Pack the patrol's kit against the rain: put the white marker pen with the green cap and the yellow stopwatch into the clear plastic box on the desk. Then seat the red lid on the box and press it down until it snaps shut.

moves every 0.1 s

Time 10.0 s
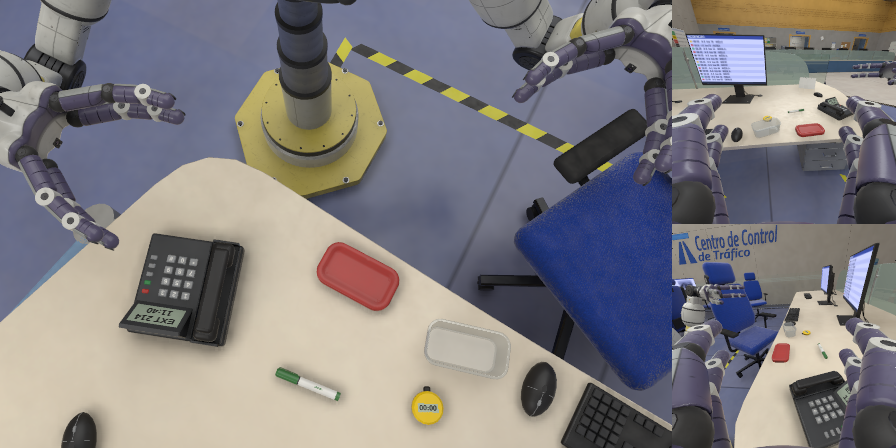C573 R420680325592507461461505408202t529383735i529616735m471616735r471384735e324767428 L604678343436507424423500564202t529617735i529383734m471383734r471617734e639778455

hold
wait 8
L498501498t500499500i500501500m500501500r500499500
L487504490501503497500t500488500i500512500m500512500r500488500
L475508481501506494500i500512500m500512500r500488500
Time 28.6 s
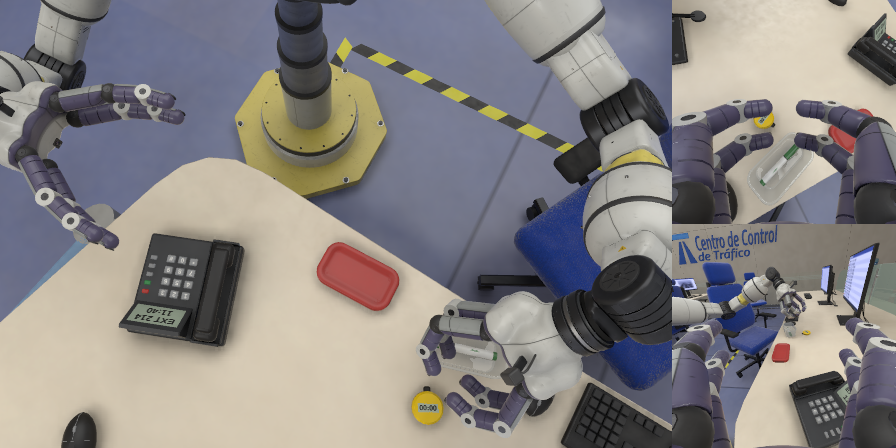C573 R420680325592507462461505408202t529383735i529616735m471616735r471384735e324767428 L547718243442576469444491582034t529529711i529470711m471471711r471530711e639711362

L496500482502481495500
L496500481502481494500
L496501482502482494500
L495502481502482494500
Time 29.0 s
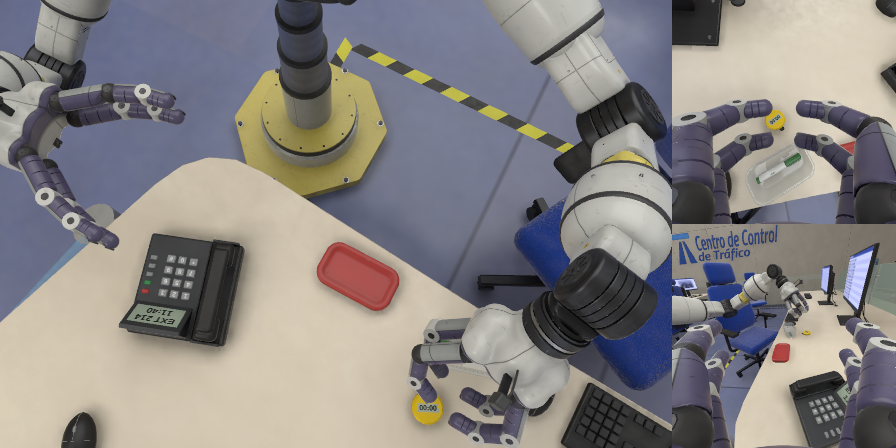C573 R420680325592507462461505408202t529383735i529616735m471616735r471384735e324767427 L546718235458581459424493564034t529529711i529470711m471471711r471530711e634707358

L496506482502482494500
L496508485502483494500
L497510489501485495500
L497511493501487496500
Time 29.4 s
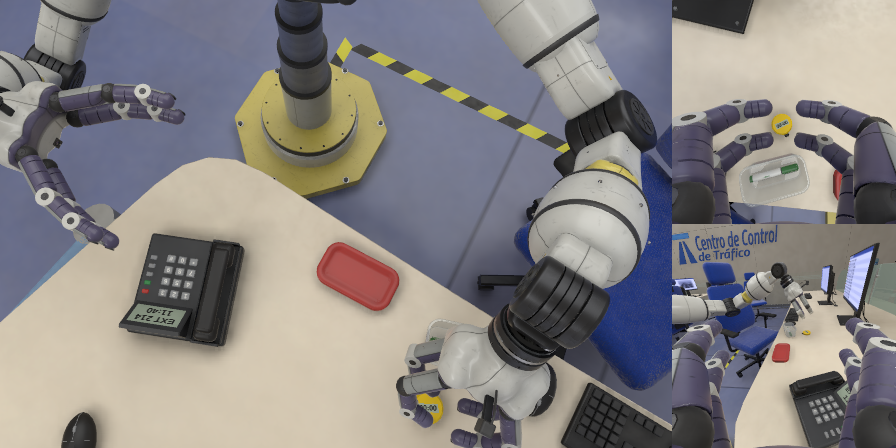C573 R420680325592507462461505408202t529383735i529616735m471616735r471384735e324767427 L545721228475585454410497543034t529529711i529470711m471471711r471530711e627705352

L499510497500490496500
L499506500500494497500
L499503501500497498500
L500502500
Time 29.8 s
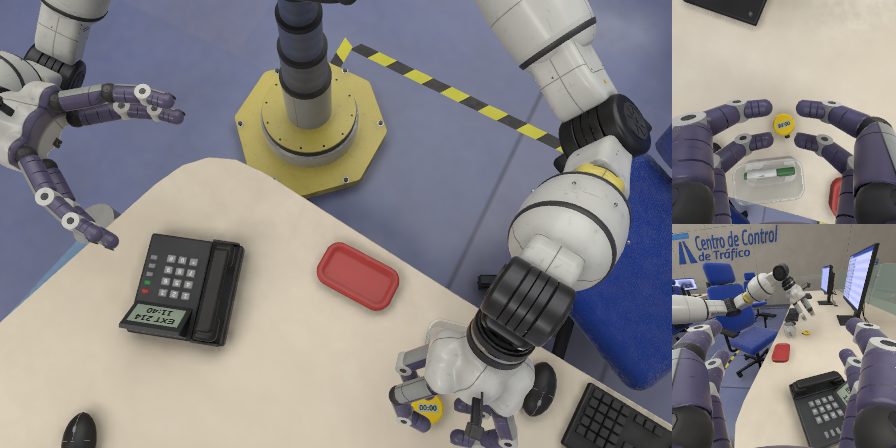C573 R420680325592507461461505408202t529383735i529616735m471616735r471384735e324767428 L545724228483586452406500533034t529529711i529470711m471471711r471530711e624705350

Le497503499
hold
hold
hold
Lt500501501i500499501m500499501r500501501
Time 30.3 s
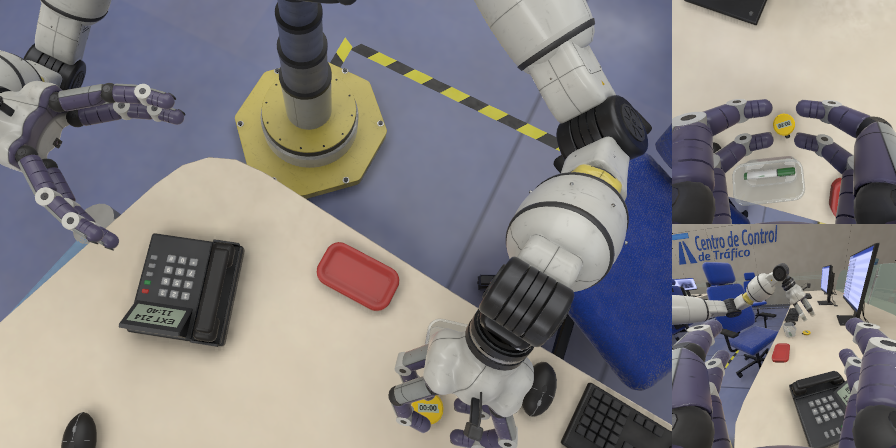C573 R420680325592507461461505408202t529383735i529616735m471616735r471384735e324767428 L545724228483586452406500534034t529529711i529470711m471471711r471530711e624706350

Lt500512510i500488510m500488510r500512510
Lt500536522i500460523m500460523r500540523
Lt500566524i500436524m500436524r500564524
Lt500570513i500429512m500429512r500571512
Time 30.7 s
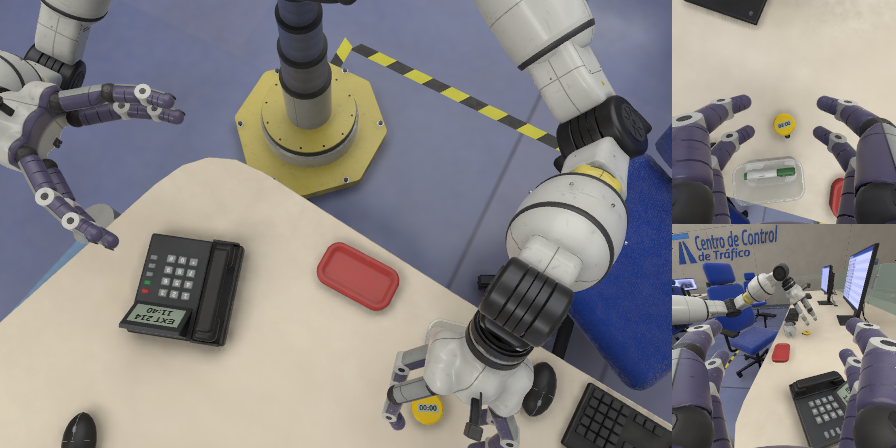C573 R420680325592507461461505408202t529383735i529616735m471616735r471384735e324767428 L545724228483586452406500534135t529581737i529420737m471420737r471580737e624706350

Lt500542502m500452501
Lt500523497i500475497m500475497r500525497
hold
hold
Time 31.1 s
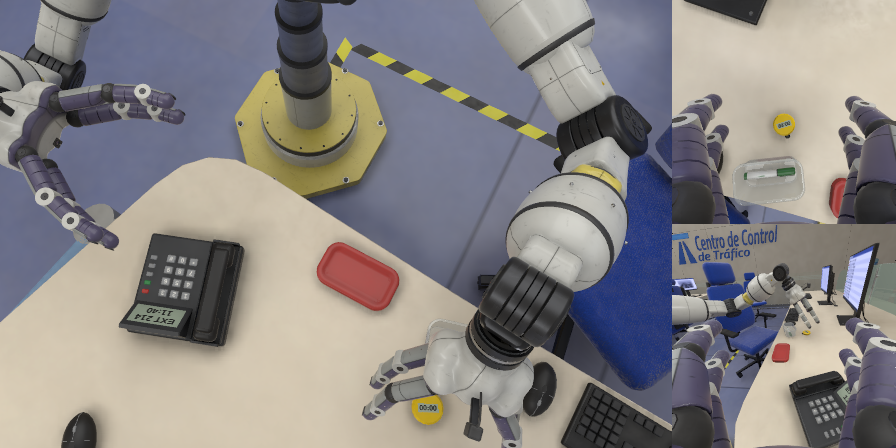C573 R420680325592507461461505408202t529383735i529616735m471616735r471384735e324767428 L545724228483586452406500534202t529616735i529383734m471384734r471617734e624706350

hold
hold
L500508499t500487500i500509500m500509500r500491500
L499516497i500512500m500512500r500487500
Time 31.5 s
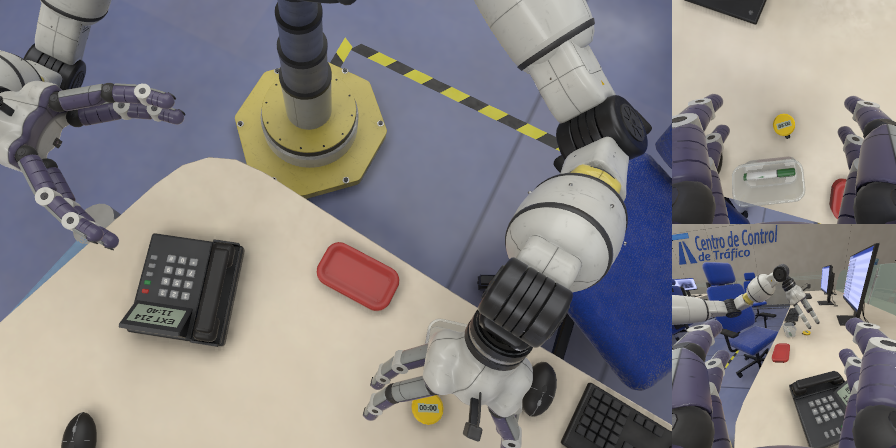C573 R420680325592507461461505408202t529383735i529616735m471616735r471384735e324767428 L545726227483586452406500534195t529609735i529388735m471389735r471612735e624706350

L499522496t500489500i500512500m500512500
L499521497t500494500i500511500m500511500r500489500
L499519497t500495500i500511500m500512500r500489500
L500520497t500496500i500511500m500511500r500489500
